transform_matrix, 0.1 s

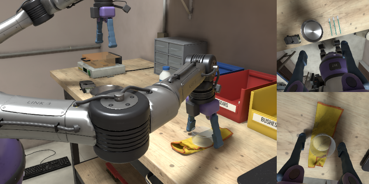R 630 -358 26, 18 0 -98, -1 -100 0, 95. L 513 33 253, 0 0 -100, 0 -100 0, 100. Camera 133 -799 391, 50 80 -34, 85 -53 -1
right matrix: 0.984 -0.013 0.176 0.630 -0.013 -1.000 -0.002 -0.358 0.176 -0.001 -0.984 0.026; gripper: 0.095
left matrix: 1.000 0.001 0.001 0.513 0.001 -1.000 0.000 0.033 0.001 0.000 -1.000 0.253; gripper: 0.100

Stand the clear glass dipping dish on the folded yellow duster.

right matrix: 0.984 -0.013 0.177 0.630 -0.013 -1.000 0.000 -0.358 0.177 -0.002 -0.984 0.026; gripper: 0.098
left matrix: 1.000 0.001 0.000 0.513 0.001 -1.000 -0.001 0.033 0.000 0.001 -1.000 0.253
